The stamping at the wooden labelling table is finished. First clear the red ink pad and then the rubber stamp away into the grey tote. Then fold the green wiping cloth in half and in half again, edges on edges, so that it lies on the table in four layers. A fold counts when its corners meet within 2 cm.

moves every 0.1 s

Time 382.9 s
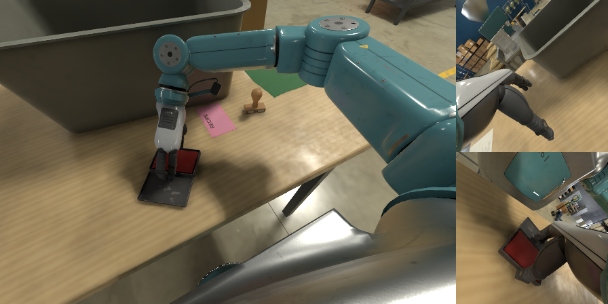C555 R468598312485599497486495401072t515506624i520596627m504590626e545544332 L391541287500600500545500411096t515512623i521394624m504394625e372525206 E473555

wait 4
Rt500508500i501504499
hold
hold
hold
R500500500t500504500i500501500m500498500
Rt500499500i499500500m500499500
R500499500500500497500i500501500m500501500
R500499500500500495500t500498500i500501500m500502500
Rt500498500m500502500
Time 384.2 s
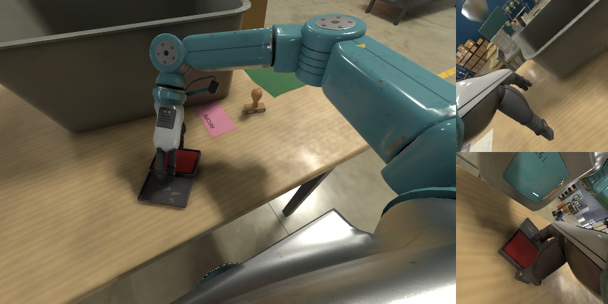C555 R468598312489599497486496401075t515504624i520597627m504592626e543543331 L391541287500600500545500411096t515512623i521394624m504394625e373525206 E473555

Rt500498500m500502500
Rt500497500i500501500m500502500
Rt500494500i500503499m500503500
Rt500503500m501497500
Rt500505500i501501499m501495500
Rt500505500
Rt500505500m500495500
Rt500499500m500501500
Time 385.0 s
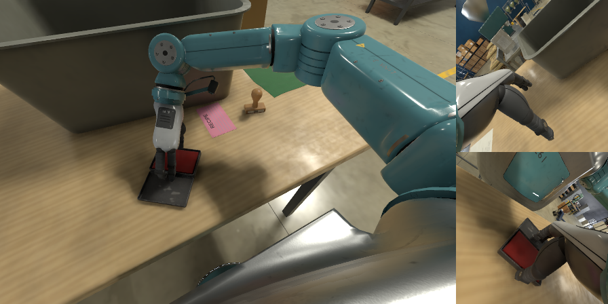C555 R468598312489599497486496401074t515504624i521595627m504591626e543543331 L391541287500600500545500411096t515512623i521394624m504394625e373525206 E473555

R500500500i500504498m500501500
Rt500506501i500505499m500498500
Rt500508500i500504499m500496500
Rt500509500i500503499
hold
Rt500507500i500499500m500495499
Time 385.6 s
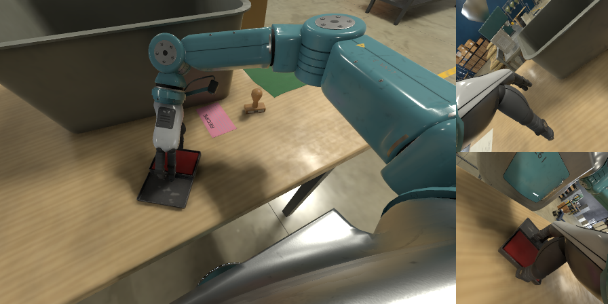C555 R468597312489599497486496401071t515508625i521595627m504591625e543543331 L391541287500600500545500411096t515512623i521394624m504394625e373525206 E473555

Rt500508500m500493499
Rt500510500i499500500
Rt500511500m500493500
Rt500512499i500499500
Rt500513499i501498500m500492499
Rt500514499i501497500
Rt500515499i500496501m500490499
Rt500517499
hold
Rt500519498i500494501m501490499
hold
Rt500521498i500492501m501489499
Rt499522497i500491501m500487499
Rt499523497i500490501
hold
R500499500t500525497i500488502m501486499
